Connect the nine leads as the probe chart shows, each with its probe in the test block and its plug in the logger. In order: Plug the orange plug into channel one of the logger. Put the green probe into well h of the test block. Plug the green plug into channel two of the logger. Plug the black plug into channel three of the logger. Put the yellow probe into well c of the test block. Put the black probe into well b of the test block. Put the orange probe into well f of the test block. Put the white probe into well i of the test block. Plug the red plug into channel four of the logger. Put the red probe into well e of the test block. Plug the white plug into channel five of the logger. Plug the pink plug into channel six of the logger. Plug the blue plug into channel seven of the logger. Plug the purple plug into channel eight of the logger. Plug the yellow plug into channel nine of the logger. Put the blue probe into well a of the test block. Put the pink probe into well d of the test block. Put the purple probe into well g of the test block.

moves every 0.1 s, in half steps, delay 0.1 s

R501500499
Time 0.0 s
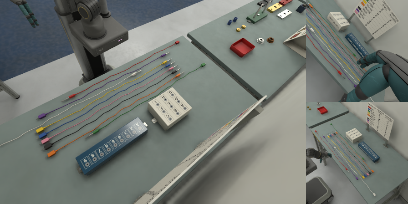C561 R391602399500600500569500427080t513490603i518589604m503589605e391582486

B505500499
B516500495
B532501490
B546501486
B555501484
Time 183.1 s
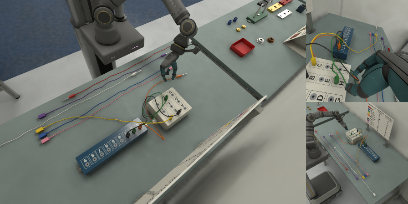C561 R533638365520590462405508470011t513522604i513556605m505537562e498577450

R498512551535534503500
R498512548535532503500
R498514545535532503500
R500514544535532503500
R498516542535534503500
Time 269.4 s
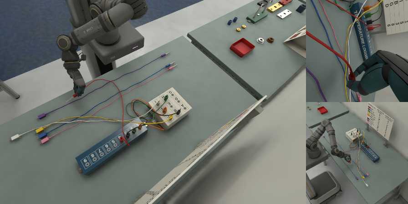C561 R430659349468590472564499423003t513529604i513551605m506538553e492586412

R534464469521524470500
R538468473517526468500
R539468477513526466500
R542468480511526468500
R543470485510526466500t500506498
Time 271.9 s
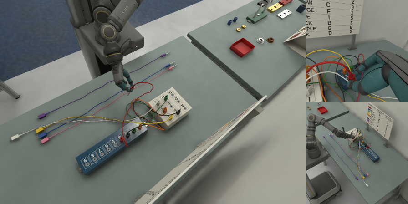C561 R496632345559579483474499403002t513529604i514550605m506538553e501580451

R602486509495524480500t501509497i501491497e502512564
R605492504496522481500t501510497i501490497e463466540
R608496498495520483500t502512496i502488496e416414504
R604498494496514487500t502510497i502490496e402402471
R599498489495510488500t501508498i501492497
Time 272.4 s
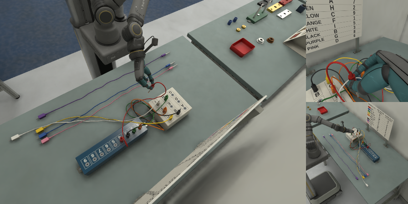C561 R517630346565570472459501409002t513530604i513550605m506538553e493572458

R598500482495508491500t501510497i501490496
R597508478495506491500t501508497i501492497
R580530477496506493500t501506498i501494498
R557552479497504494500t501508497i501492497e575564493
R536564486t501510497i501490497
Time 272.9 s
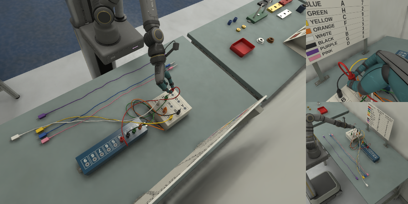C561 R536632343568565466454501411002t513529604i513550605m506538553e493572450

R517558489t501508498i501492498
R506538495t501505499i501494499
Ri501494498
hold
Rt500507498i501493498
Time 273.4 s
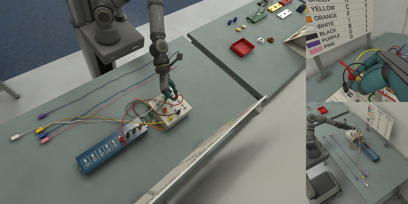C561 R540641341568564465454501411002t513529604i513550605m506538553e502581451

hold
hold
hold
hold
R497500497
hold
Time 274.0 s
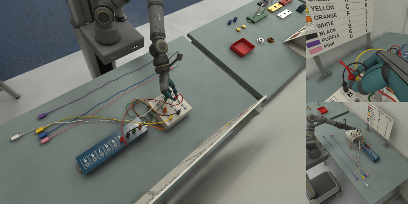C561 R540641341568564465454501411002t513529604i513550605m506538553e502581451

hold
hold
R496512501497502494500
R496516501493502487500
R497522503489500483500
R499518501487500480500e544588536
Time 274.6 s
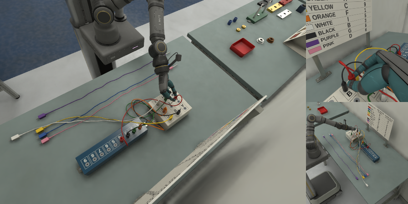C561 R539643341570561464453501412002t512529604i513550605m506538553e507588455

R500518500488500484500
R499518499491500487500
hold
hold
R499502499
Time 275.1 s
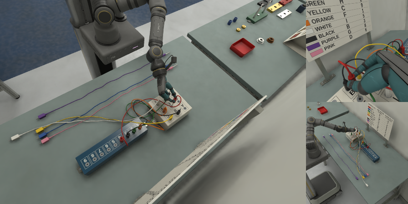C561 R540646342576552460453499411002t512529604i513550605m506538553e512600458

hold
hold
hold
R497500500e497494500
R497502503
R497504503e496490498
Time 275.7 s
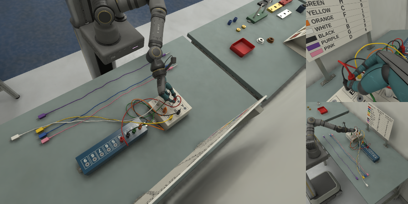C561 R539647342576552460453499412002t512529604i513550605m506538553e511599458

R499508501
R499512499e500496494
R497516497
hold
hold
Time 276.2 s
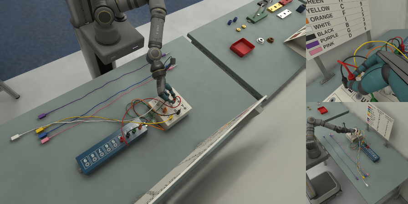C561 R539649342576552460453499411002t512529604i513550605m506538553e512599457

hold
hold
R499504499t502509498i502490497e499496496
R499508499t502510497
R499514499i502489496e500500494
R499518499
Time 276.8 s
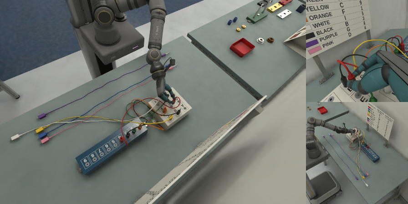C561 R539650342576552460453499411002t513529604i514550605m506538553e512599457

R499520499e503504494
R497516500
R497512500
Rt500511497i501490497
R499504499t500513496i501488496
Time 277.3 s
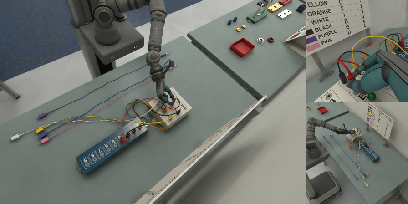C561 R539653342576552460454499411002t514529604i514550605m506538553e512600456

Rt501516494i502485494
Rt501518493i503482493
Rt502520492i504480492
R499502499501500504500e495484494
R500500497505500512500t501517494i503483493
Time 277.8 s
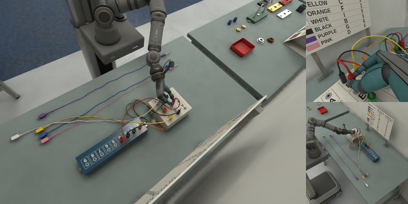C561 R539653342575552460454499411001t514530604i513550605m506538553e512600456

R501500499511500520500t501515495i503485494
R501500499516500529500t501514495i503486495
R501498499519500532500t500513496i502487496
R501498499519500535500t500512496i501488496
R503496497516500529500
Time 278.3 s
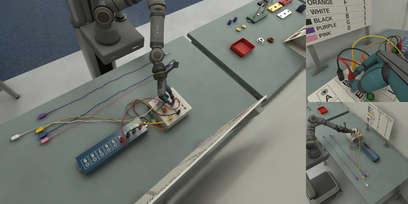C561 R539654342565568465453499412001t514530604i513550606m506538553e505585449

R501496499
Rt499511496i502488496
R500498500
Rt500510497i502489497
Ri502489496
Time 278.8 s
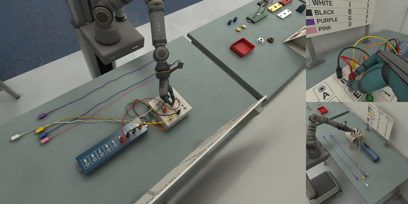C561 R539653342559574468453499412001t514530604i513551606m506538553e501580444

Rt500508498i501491497
Rt500503499i500497499
Rt500499500i500501500
Rt500499500i500501500
Rt500498500i500501500
Rt500497500i500502500
Rt500496500i500504500m500500501
Ri500502499m500500503
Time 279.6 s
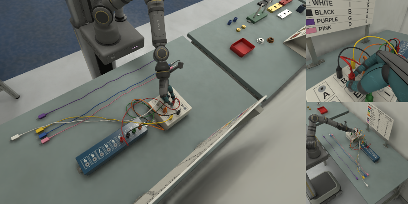C561 R539653342559574468453499412006t514527605i513554606m506538553e501580444

Rt500498500m500499506
Rt499499500m500500505
Rm499501503
R502500496m500499503
R504500493i500499500m500499503
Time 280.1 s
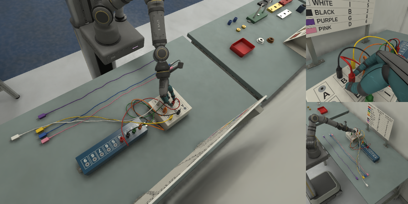C561 R539653342559574468453499412009t513524605i513556605m505538559e501580444

Rm500499503
hold
hold
hold
Rt500506500i500496500
hold
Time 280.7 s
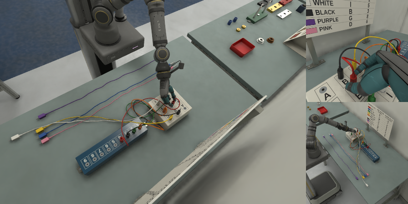C561 R540653342559574468453499412007t513525605i513554605m505536562e501580444

Rt500506500i500496500
Ri500495500
Rt501511496i502489497m500500499
Rt502523490i504479490m500500497
Rt504531483i506471483
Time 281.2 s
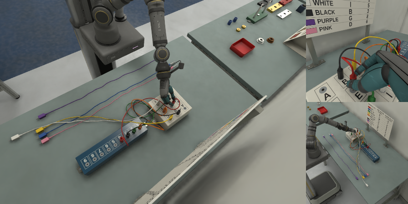C561 R540654342559574468453499412000t513530605i513550605m505536561e501580444

Rm500500497
Rt504530484i506471484m500500497
hold
Rm500500497
R500504500
R501510499
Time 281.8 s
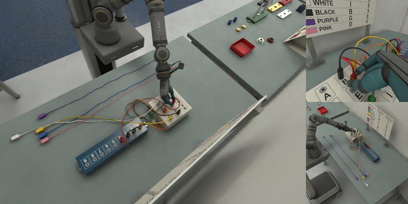C561 R540654342559574468453499412000t513531604i513550605m506537556e501580444

R501514499m500500498
R500520497
R500524497
R500524497t503530484m500501499
R500522497
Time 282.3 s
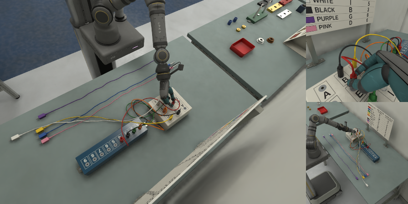C561 R540656341559574468453499412000t513531604i513550605m506537554e503582444

R500520497
R501516499
hold
hold
hold
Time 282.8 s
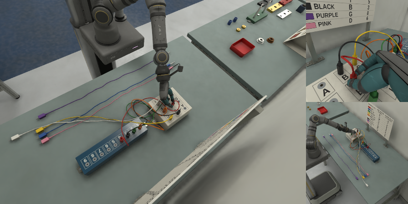C561 R540658341559574468453499412000t513531604i513550605m506538553e504584444

hold
R500510497
R500512497
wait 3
R501506499
R501502499t503530485
R501500499t502522490i504479490m500500502
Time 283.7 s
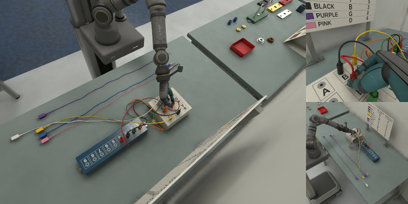C561 R540658341559574468453499412000t513531604i513550605m506538553e504584444

Rt500505497i501493497m500497504
Rt500493500i500504500m500499508
Rt499492500i499506500
Rt500492501m499501505
Rt500496501m499501504
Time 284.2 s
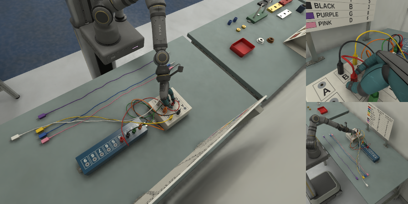C561 R540658341559574468453499412009t513524604i513555605m506536561e504584444

Rt500499500m499501504
R499498499i500499500
R493490501i500499500
R488478505m500500501
R480460511
R473446515
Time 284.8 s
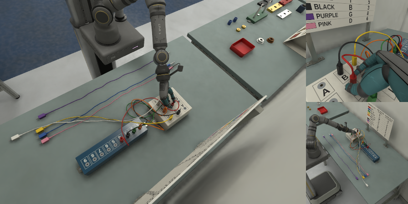C561 R539656342559574468453499412011t513523604i513556605m505537564e502581445

R467438517m500500499
R465436516m500500498
R470446514
R477460511
R486476508
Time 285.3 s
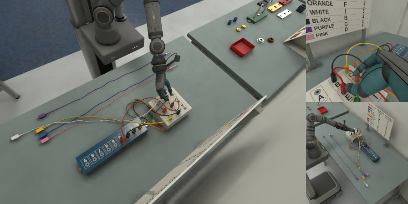C561 R533644345559574468453499412011t513523604i513556605m505537563e493571448

hold
R497496500
hold
hold
R478494494501498501500
R455488487501494504500i500501500
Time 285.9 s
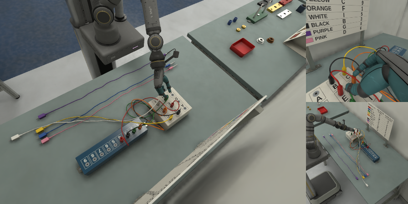C561 R532642346559574468453499412011t513523604i513556605m505537563e491570448

R420480479504490507500
R400474475505486509500t500499500
R399478474507486507500
R412484476507486507500
R424490477505488506500
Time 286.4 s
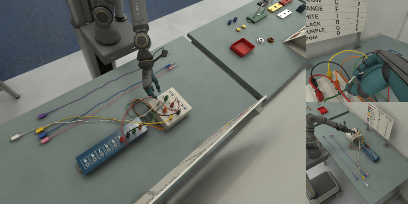C561 R516639342557578475460500408012t513522604i513556605m505537563e475561440

R434492479504490507500
R440492482503490509500
R445494482501490510500
R447496484501490510500
R450500484501492510500
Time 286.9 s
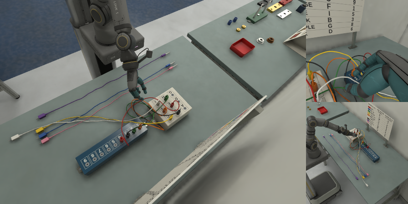C561 R503638339554582481467500406012t513522604i513556605m505537563e460558434

R448500483504492510500
R443500480502490511500
R437500474504488513500e441504475
R429498471504486513500
R425500466502484514500
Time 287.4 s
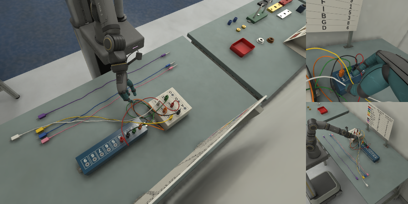C561 R492638335548586485473499404012t513522604i513556605m505537563e450558430

R409506459502482517500
R393510449502480520500i500501500e425524461
R380514442502478523500
R378516442502478526500
R376518443502478526500
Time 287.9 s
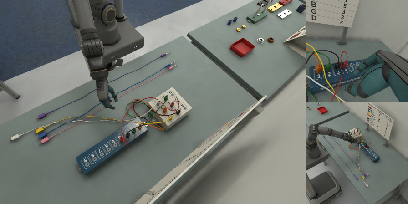C561 R471640326538592493486498401012t513522604i513557605m505537563e435563422

R379518446502478526500t500499500i500501500
R382520446503476527500e429556459
R386522448502476528500
R386524448503474530500
R384526452502476531500
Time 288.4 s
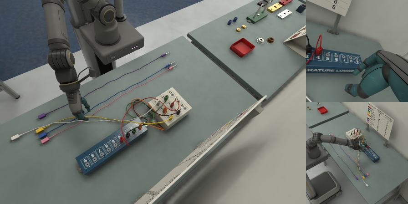C561 R447644315521598499503499400013t512521604i513558605m505537563e421574414

R388524462497476532500
R392524472492476535500
R400522481489476538500
R407522488486478541500
R413522491483478540500
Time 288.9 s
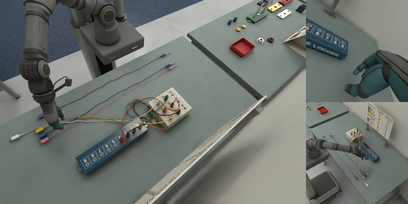C561 R424649308498600498521498402014t512521604i513558605m505537563e415582410

R415524497483478540500
R414526498483478540500
R412528500484478539500
R415530500484478539500
R415532500484478539500
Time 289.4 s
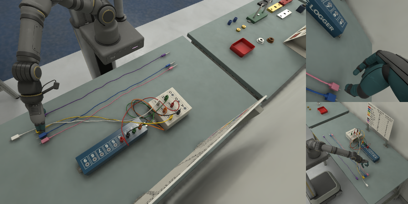C561 R405654307471595484537495407014t512521604i513558605m505537563e410585412

R421536500483478540500
R419542499483478540500
R418546497483478540500
R414552493486478538500
R414558487486482532500
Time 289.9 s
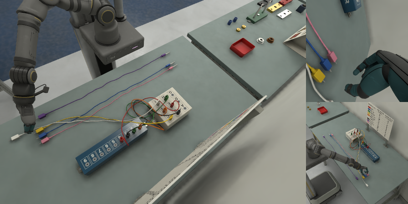C561 R387662306451581468552498415014t512521604i513558605m505537563e404591413

R420562482489486527500
R434562482
R452554487497496508500
R472536493
hold
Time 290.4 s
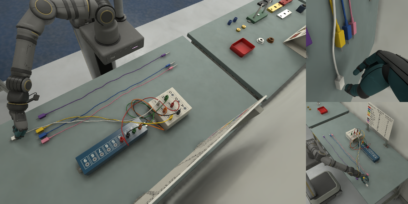C561 R373673303443571459559501419014t512521604i513558605m505537563e397608412

hold
hold
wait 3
R504498499
hold
hold
